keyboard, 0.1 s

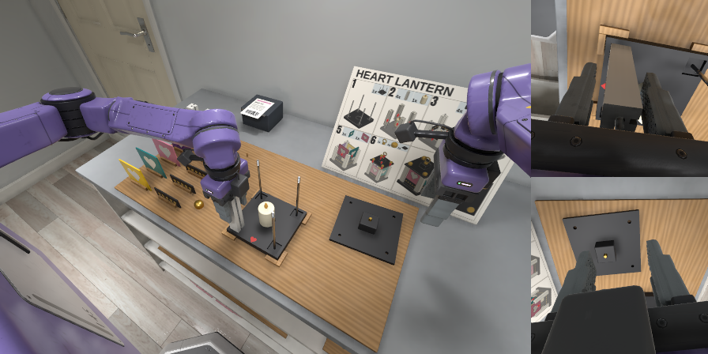R 284 389 284, 0 100 0, -38 0 -92, 55. L -98 473 355, 1 100 0, 54 0 84, 47. Base. Camera 580, -4 73 69, 100 5 0

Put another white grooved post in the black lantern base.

L> r13
